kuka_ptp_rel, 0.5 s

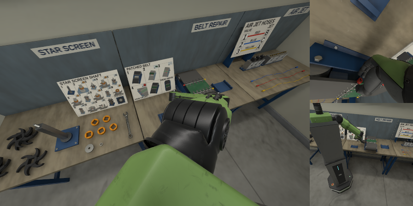R joints -28 51 82 -77 -26, 142 -664 108, -57 -82 -6, 39 -20 -90, 28, tips 15 25 124, 23 67 125, 7 69 125, -10 40 65. Torso joints 825. Base. Head -56 56. Camera 89 -59 788, 31 -46 -83, -83 -56 0

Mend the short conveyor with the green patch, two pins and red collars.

PTP_REL {A1 2.84, A2 -1.69, A3 1.06, A4 -3.56, A5 -4.34}
GRIP(29.1)
SET_index({index_x -0.4, index_y 0.1, index_z 0.0})
